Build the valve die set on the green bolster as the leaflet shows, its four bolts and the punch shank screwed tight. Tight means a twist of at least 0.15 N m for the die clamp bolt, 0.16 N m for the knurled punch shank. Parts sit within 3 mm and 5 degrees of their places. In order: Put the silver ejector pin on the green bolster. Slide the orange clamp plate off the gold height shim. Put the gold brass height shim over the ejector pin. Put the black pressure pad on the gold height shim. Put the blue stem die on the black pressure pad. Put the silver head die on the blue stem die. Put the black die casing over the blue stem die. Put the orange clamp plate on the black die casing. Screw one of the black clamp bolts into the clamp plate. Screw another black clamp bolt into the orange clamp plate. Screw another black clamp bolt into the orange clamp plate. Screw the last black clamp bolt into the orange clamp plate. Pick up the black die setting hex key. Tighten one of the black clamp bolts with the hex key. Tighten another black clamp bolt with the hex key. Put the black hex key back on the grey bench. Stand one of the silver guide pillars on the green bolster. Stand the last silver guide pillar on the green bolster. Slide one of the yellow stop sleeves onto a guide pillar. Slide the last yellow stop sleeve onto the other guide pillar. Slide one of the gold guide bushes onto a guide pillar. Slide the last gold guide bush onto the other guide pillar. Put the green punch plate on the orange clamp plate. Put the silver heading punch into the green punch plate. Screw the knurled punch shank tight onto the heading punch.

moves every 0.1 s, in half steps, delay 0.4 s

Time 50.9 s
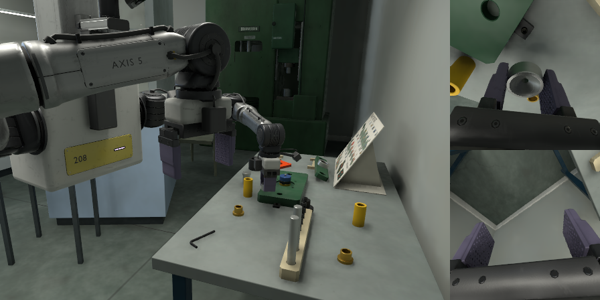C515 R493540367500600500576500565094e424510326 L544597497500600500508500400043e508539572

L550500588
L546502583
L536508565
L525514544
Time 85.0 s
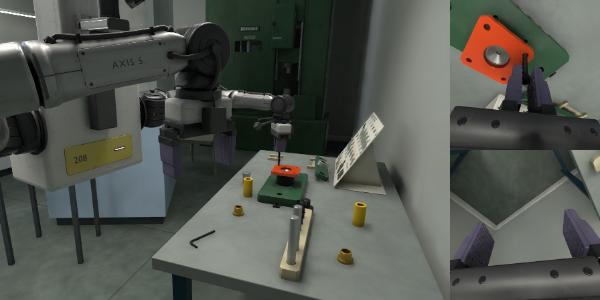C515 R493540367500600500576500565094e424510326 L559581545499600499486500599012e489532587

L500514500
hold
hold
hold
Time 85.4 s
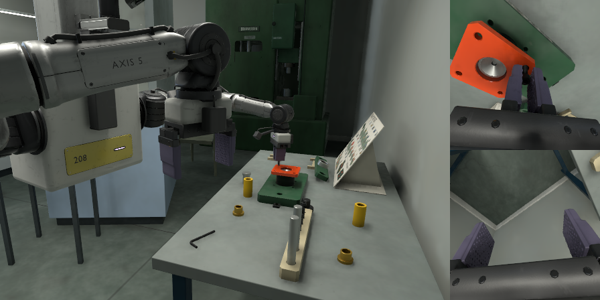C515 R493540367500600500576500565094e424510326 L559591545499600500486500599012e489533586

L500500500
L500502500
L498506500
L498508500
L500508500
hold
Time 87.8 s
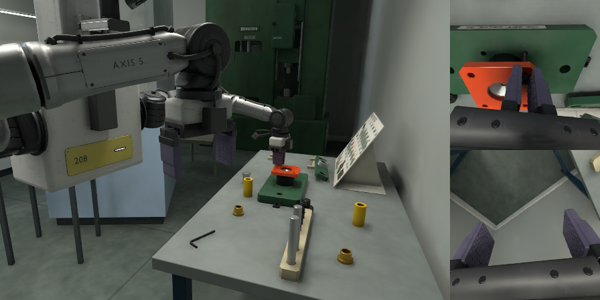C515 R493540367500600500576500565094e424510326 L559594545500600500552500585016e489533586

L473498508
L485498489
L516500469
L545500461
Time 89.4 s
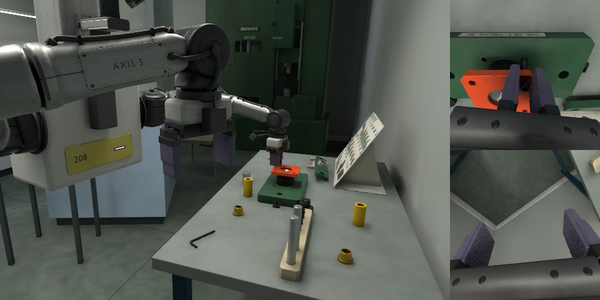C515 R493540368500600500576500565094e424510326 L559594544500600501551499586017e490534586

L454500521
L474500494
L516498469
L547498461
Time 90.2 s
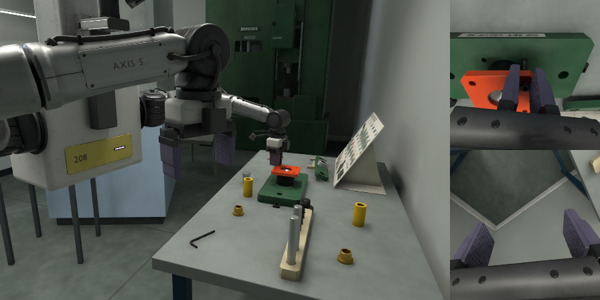C515 R493540368500600500576500565094e424510326 L559594544500600501551499586017e491534586

L454500521
L474500494
L503500478
L522500475
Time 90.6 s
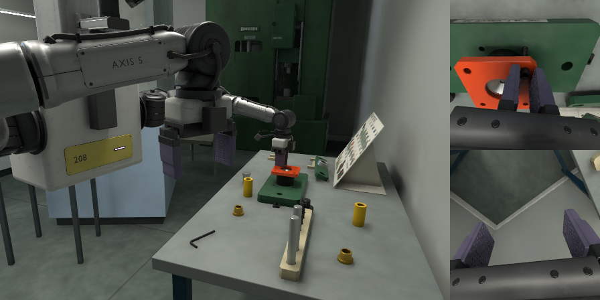C515 R493540367500600500576500565094e424510326 L558594546501600500552500585017e488533587

L521500481
L513500493
L504500498
hold
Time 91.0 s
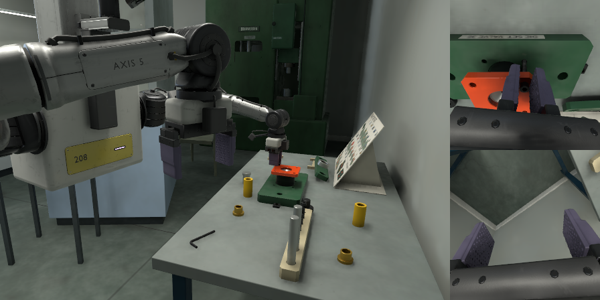C515 R493540368500600500576500565094e424510326 L556594546501600501551499586017e487533588

hold
L500486496500502500519
L501474486500504500500
L503472460498510500500
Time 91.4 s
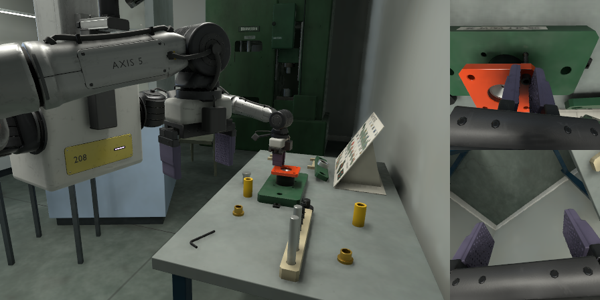C515 R493540367500600500576500565094e424510326 L559594545500600500552500585016e490533586

L505478432498516500500
L508488414500526502500
L508492404500532502500
L506494404500536500500
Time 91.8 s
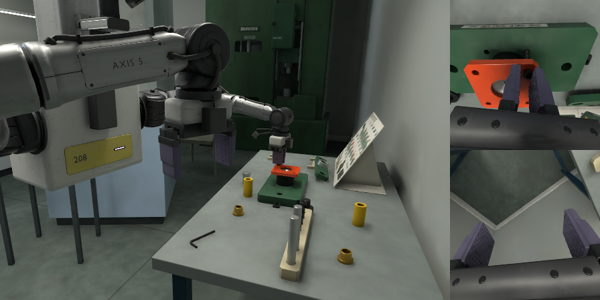C515 R493540367500600500576500565094e424510326 L559591543501600500554500584016e490533586

L506498408500536500500
L506500414500536500500
L506500416500536500500
L506500418500538500500e547504453
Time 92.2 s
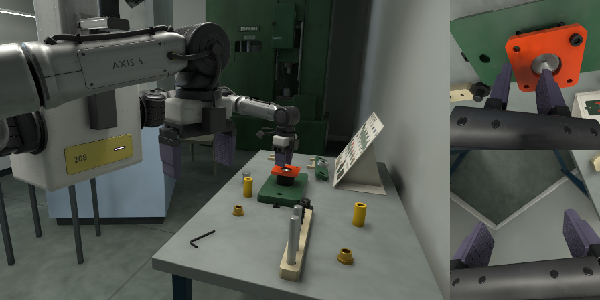C515 R493540367500600500576500565094e424510326 L560588525500600500569500572035e498535580

L506500418500538500500e545500451
L508500418498536500500
L506502416498536500500
L506504412500536500500
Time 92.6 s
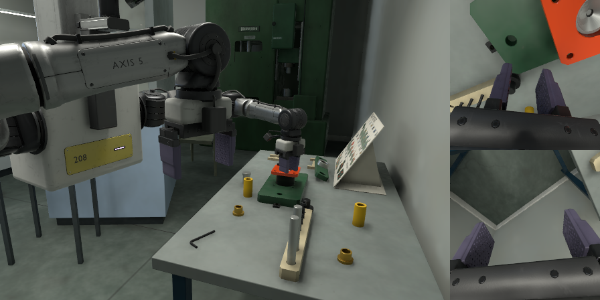C515 R493540367500600500576500565094e424510326 L561588504500600500588500548035e511538568

L506506408500536500500
L507508402500534500500
L506510404500530500500
L505516424500522500500e531504434
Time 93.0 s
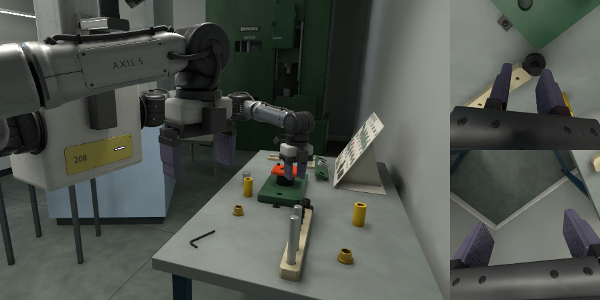C515 R493540367500600500576500565094e424510326 L563589486500600500597500522035e521539556

L503520450500514500500
L502514476
hold
hold
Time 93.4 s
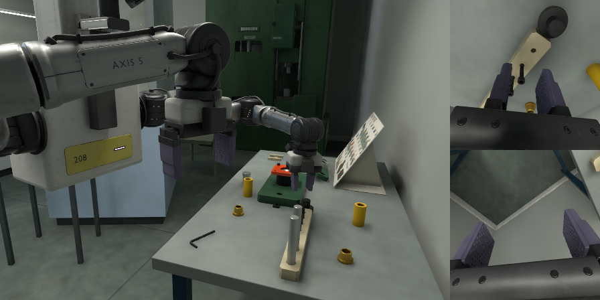C515 R493540367500600500576500565094e424510326 L564591468499600500600501502035e527541544

hold
hold
L501512490
L501524484
L499530486
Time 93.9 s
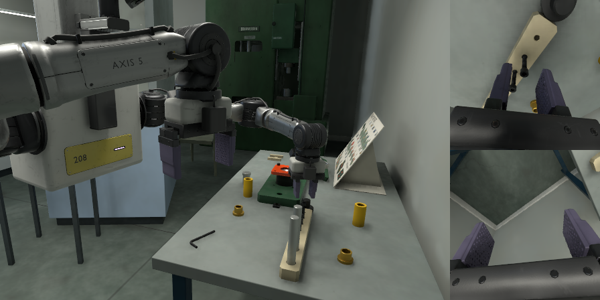C515 R493540367500600500576500565094e424510326 L564593464499600500600501498035e530541538

L498526494
L500518500
hold
L500500500
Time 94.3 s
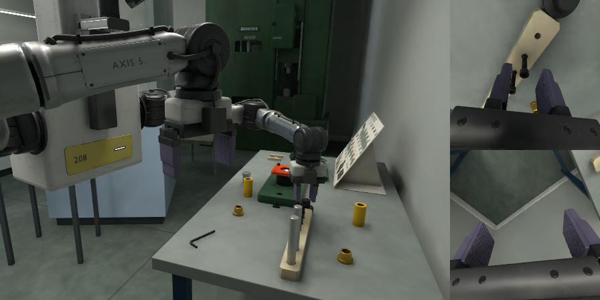C515 R493540367500600500576500565094e424510326 L564597462500600500600500498035e530543536

hold
L500500500498502500465
hold
L500500500500500500500
hold
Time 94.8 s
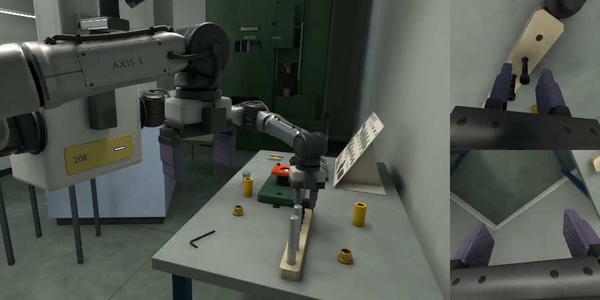C515 R493540367500600500576500565094e424510326 L564599461499600500600501498035e530544535

hold
hold
hold
hold
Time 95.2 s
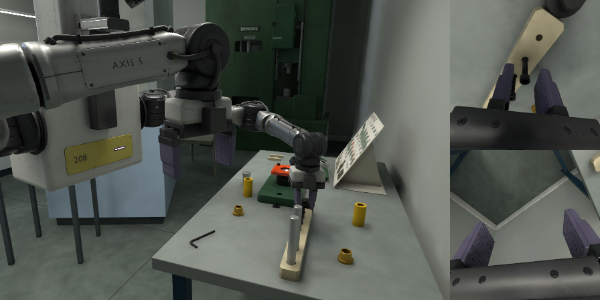C515 R493540367500600500576500565094e424510326 L564599462500600500600500498022e530544536

L500496500
L500478500
L500458502500498500500
L502440506500490500500
L503430516500478500500
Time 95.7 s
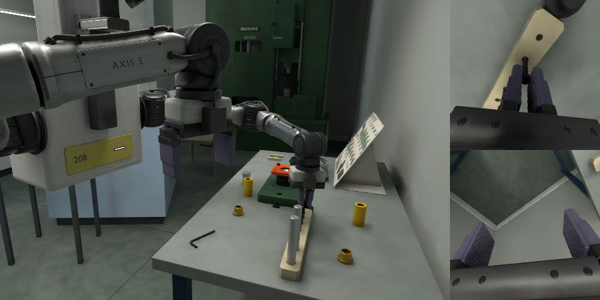C515 R493540367500600500576500565094e424510326 L564599461500600500600500498012e530544536

L503430540500458500500
L506440567500440500500
L506456583500432500500e474478560
L506470583500430500500e470480562
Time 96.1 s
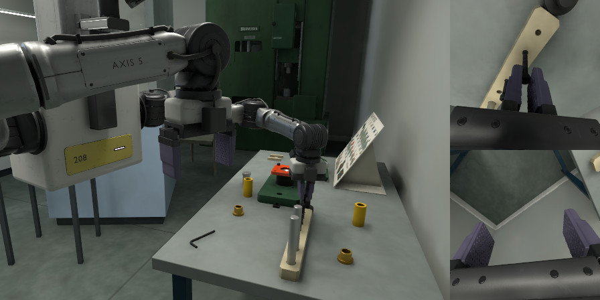C515 R493540367500600500576500565094e424510326 L564591462500600500600500501012e530542537

L507478579500430500500
L507486579502430500500
L507490579502428500500
L507494579500428500500
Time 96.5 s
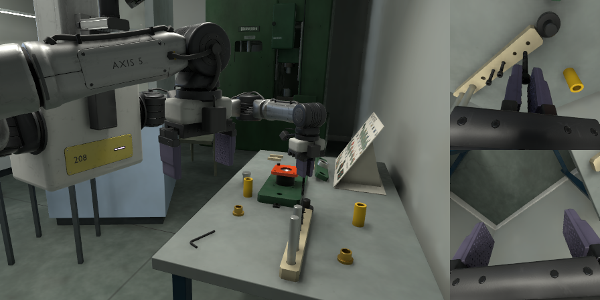C515 R493540367500600500576500565094e424510326 L565579474500600499592500539012e526537546

L507494581500430500500
L506496585500430500500
L508500591500432500500
L508504595500436500500
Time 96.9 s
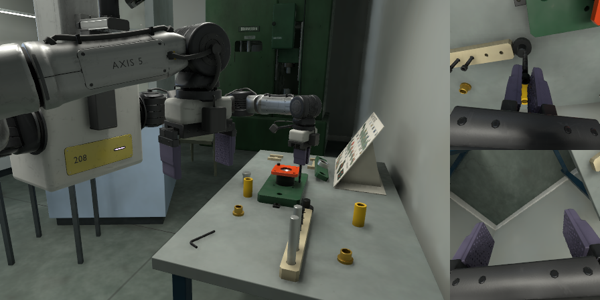C515 R493540367500600500576500565094e424510326 L567575491500600500560500580012e520535558

L507510581502450500500
L504514556502468500500
L504510526500484500500
L501504508
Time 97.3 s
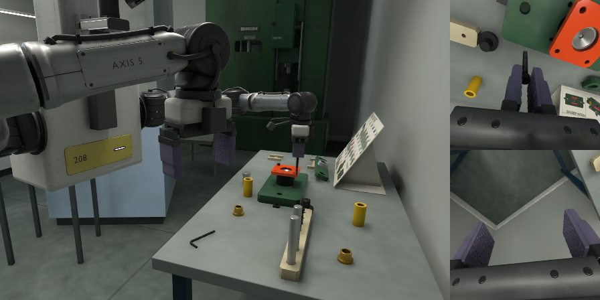C515 R493540367500600500576500565094e424510326 L569574512500600500507500600012e509535571

hold
L500500500
hold
L502502500
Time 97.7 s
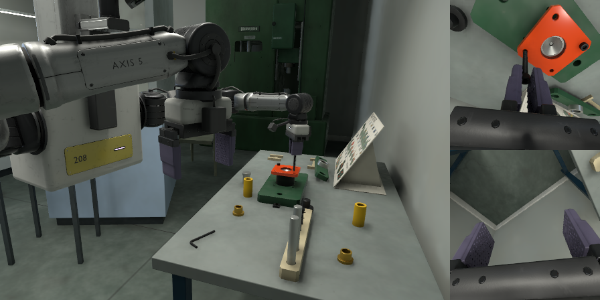C515 R493540367500600500576500565094e424510326 L569577522500600500486500599012e506535574

L502504500498500500500
L500506500
L500508500
L500508500
L500508500
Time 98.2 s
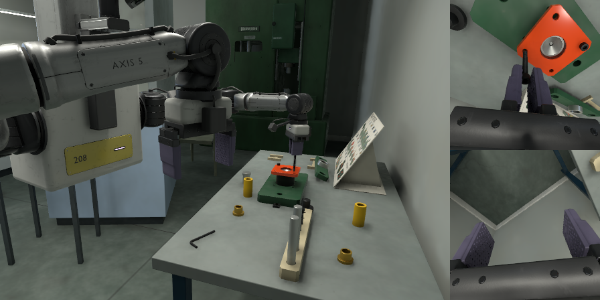C515 R493540367500600500576500565094e424510326 L570577522500600500486500599012e506535574

L500508500
L500508500
hold
L500502500
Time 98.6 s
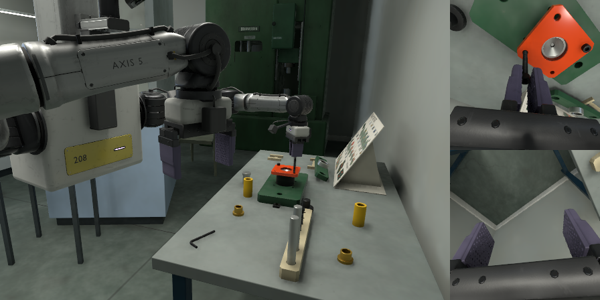C515 R493540367500600500576500565094e424510326 L570579522500600499486501599012e506535574

hold
hold
L500516500
L500532500
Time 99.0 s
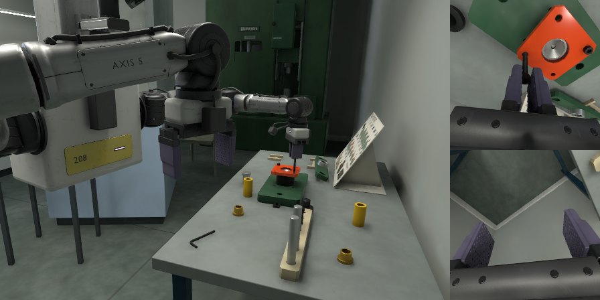C515 R493540367500600500576500565094e424510326 L570580522500600499486501599012e506535574

L500544500
L500546500
L500538500
L500526500
L500514500
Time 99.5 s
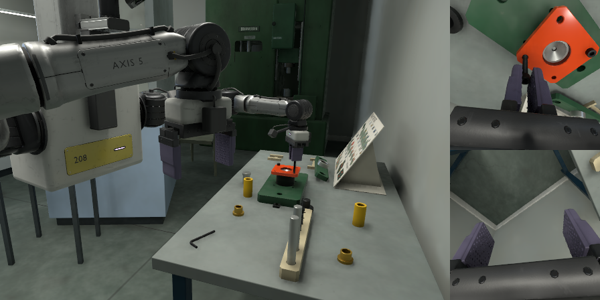C515 R493540367500600500576500565094e424510326 L570584522500600499486501599012e506536574

hold
hold
L500500500
L500502500
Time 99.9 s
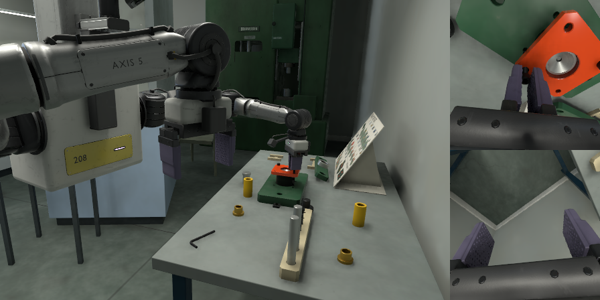C515 R493540367500600500576500565094e424510326 L570592522500600499486501599012e506537574

L498504500
L498506500
L500508500
hold
L500504500
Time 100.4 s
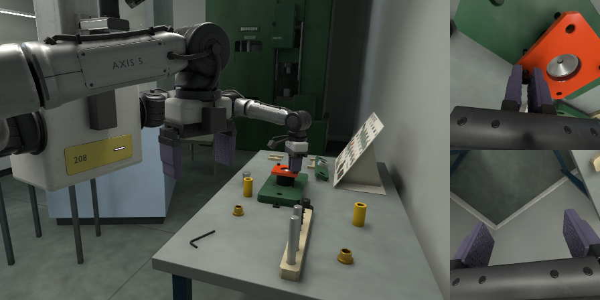C515 R493540367500600500576500565094e424510326 L570592522500600499486501599012e506537574

hold
hold
L500502500500528500500
L500502500502560500500
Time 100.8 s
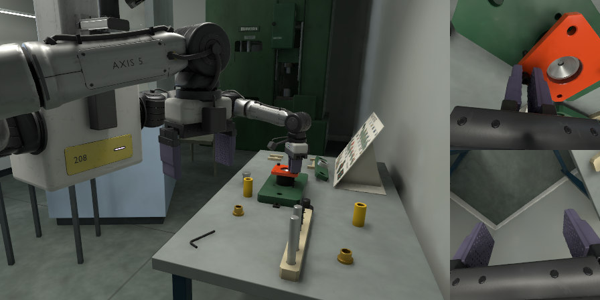C515 R493540367500600500576500565094e424510326 L570593522500600499486501599012e506538573

L500502500502588500500
L500502500500600500500
L500502500500570500500
hold
hold
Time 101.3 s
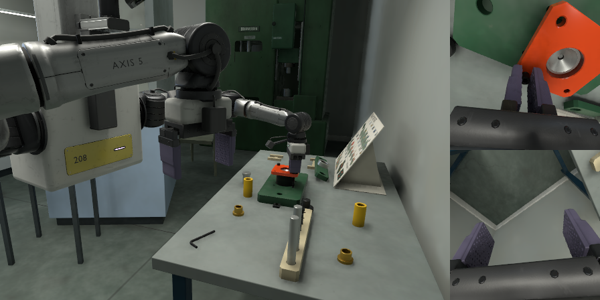C515 R493540367500600500576500565094e424510326 L570593522500600500524500597012e506538573

hold
L500504500500500500510
L500508500500500500503
hold
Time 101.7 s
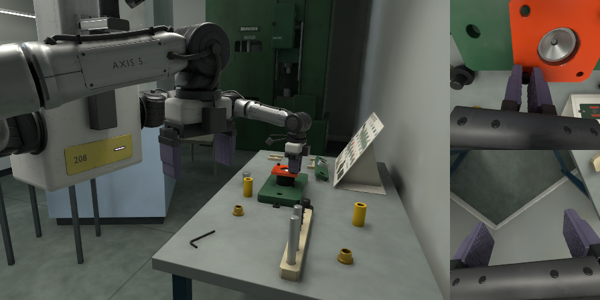C515 R493540367500600500576500565094e424510326 L570593522500600500552500585012e506538573

hold
L504500506
L505500512
L493500518
L478500523
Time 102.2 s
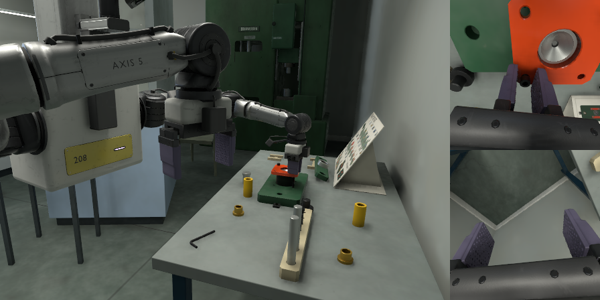C515 R493540367500600500576500565094e424510326 L570595522500600500552500585017e507538573

L475500512
L484498493
L516498471e525500480
L547498463e540498465
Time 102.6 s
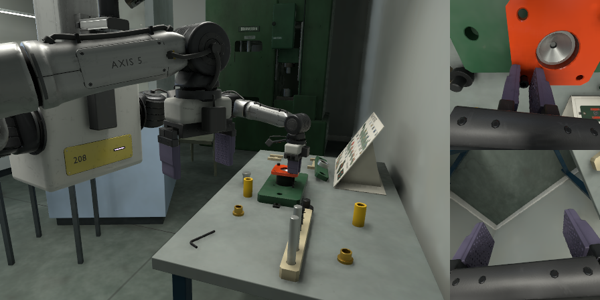C515 R493540367500600500576500565094e424510326 L569595523500600499552501585016e506538574

L546498477e532502468
L526498502
L484500527
L453500537
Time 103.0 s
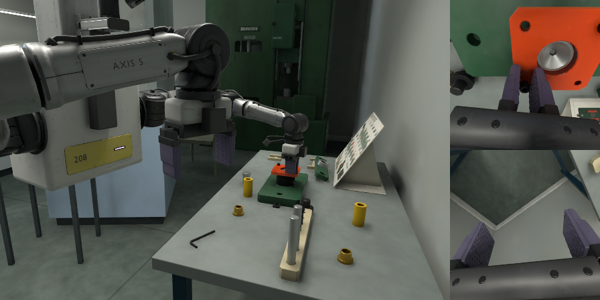C515 R493540368500600500576500565094e424510326 L568595522500600501551500586016e505538574

L454500525
L476500498
L516500473
L547500463
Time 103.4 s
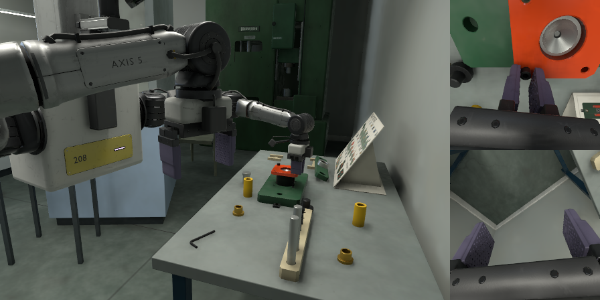C515 R493540367500600500576500565094e424510326 L571594522500600499552501585016e508538572

L546500477
L524500502
L484500527
L453500537
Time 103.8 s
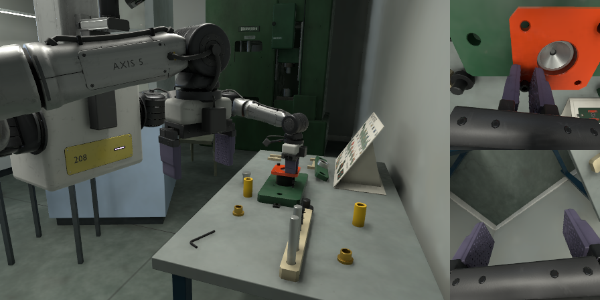C515 R493540368500600500576500565094e424510326 L570595521500600500552500586016e508538572

L454500523
L476500498
L516500473
L547500463
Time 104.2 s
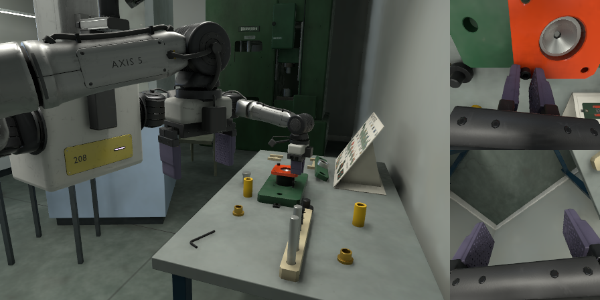C515 R493540367500600500576500565094e424510326 L569595523500600499552501585016e506537574

L546500477
L524498502
L484498527
L455500537
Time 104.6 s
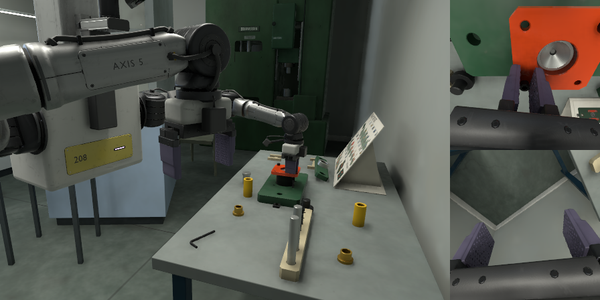C515 R493540368500600500576500565094e424510326 L570595521500600500552500586016e508538572

L456500523
L476500498
L516498473
L545500463
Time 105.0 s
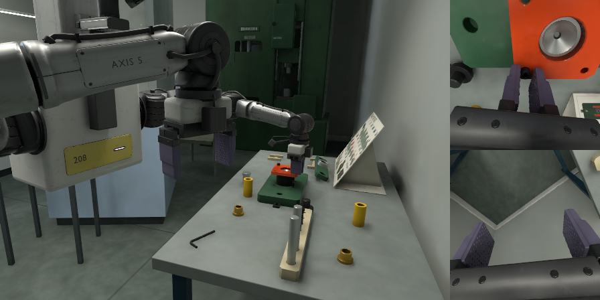C515 R493540367500600500576500565094e424510326 L571594522500600499552501585016e508538572

L544500477
L524500504
L484500527
L455500537
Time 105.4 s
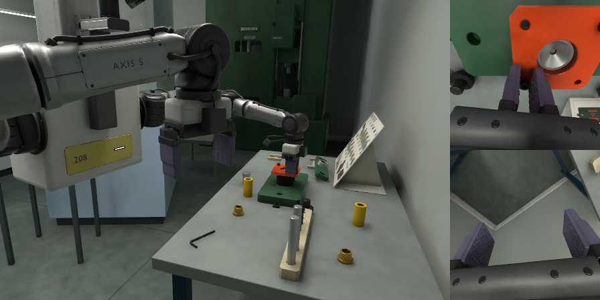C515 R493540368500600500576500565094e424510326 L570595521500600500551500586016e508538572

L454500523
L476500498
L514498473
L545498463e543504463
